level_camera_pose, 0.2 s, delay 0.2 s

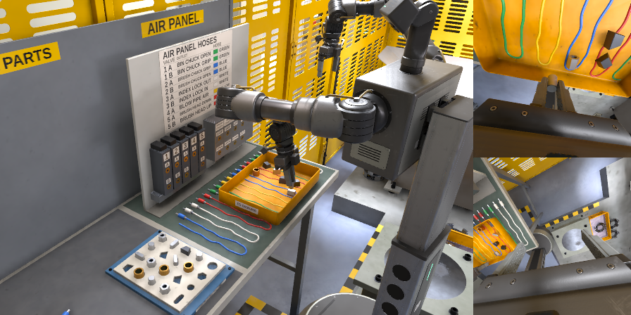R 427 570 1791, 0 100 0, 70 0 71, 110. L 222 835 1272, 22 97 -14, 57 -1 82, 19. Base. Camera 936, 1 50 87, 100 -2 0
R607642698500600500570500571110 L555709568522597486557499582019 B500500500

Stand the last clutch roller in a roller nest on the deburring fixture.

L539709546522597486557500582000
